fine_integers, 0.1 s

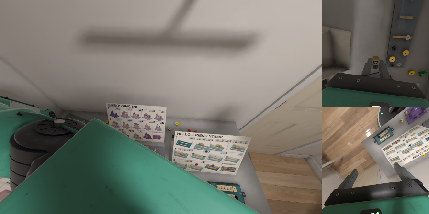R 406 -410 495, 0 0 -100, 0 100 0, 110. L 95 773 113, 1 0 -100, 100 -1 1, 23. Base. Head 29 52. Camera 118 37 829, 54 30 -78, 48 -88 0
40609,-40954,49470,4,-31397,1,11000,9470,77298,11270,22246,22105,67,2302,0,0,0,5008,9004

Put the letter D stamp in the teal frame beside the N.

40623,-40947,49473,6,-31393,3,11000,10359,77221,15232,22217,22077,46,32,7,5,-1,5004,9003
